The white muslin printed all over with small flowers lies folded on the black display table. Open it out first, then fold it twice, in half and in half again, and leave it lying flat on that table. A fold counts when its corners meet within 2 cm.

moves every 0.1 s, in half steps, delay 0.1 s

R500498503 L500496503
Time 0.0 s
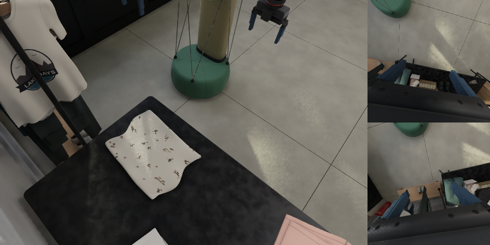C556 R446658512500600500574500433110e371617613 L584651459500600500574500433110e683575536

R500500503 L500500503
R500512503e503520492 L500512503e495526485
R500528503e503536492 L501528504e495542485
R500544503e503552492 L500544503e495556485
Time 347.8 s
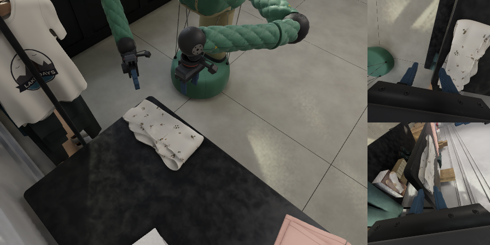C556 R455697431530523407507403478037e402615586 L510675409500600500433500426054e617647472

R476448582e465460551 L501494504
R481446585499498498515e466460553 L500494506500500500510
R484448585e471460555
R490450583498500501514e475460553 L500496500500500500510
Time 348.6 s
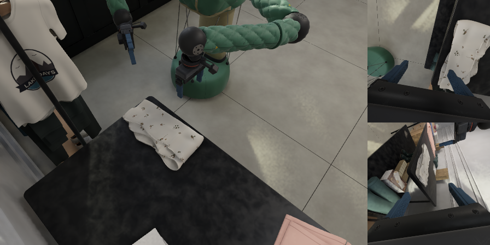C556 R449679464529522407507402479100e393589612 L511675409500600500433500426100e617647472

R506470553e492484528
R503486521e494504505
Re494516490
hold
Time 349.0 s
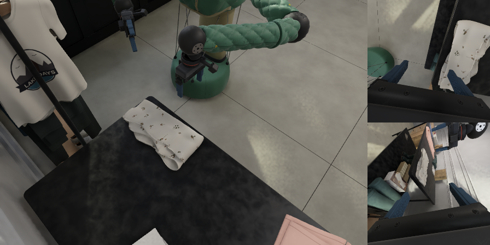C556 R449674473530522407507402479100e393584617 L511674409501600500433500426100e617647472

hold
hold
R500494506
L503494503
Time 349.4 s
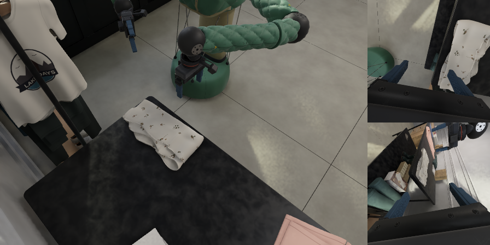C556 R449674473530522407507402479100e393584617 L510675409501600500433500426100e617647472

hold
hold
R501496504
R501496504
hold
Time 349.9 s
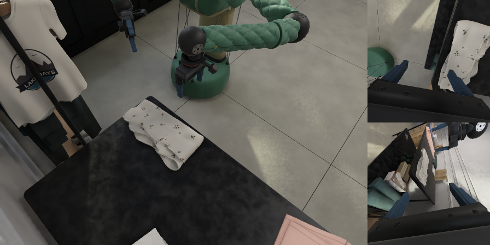C556 R449674473530522407507402479100e393584617 L511674409501600500433500426100e617647472

hold
hold
hold
hold
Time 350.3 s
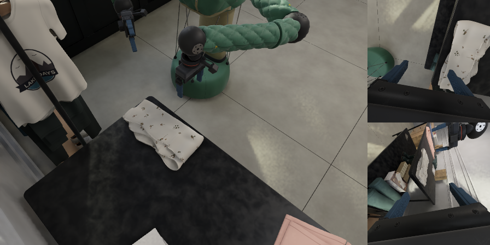C556 R449674473530522407507402479100e393584617 L511674409501600500433500426100e617647472

hold
hold
hold
hold
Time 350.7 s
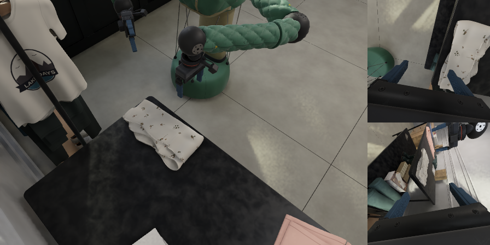C556 R449674473530522407507402479100e393584617 L511674409501600500433500426100e617647472

done
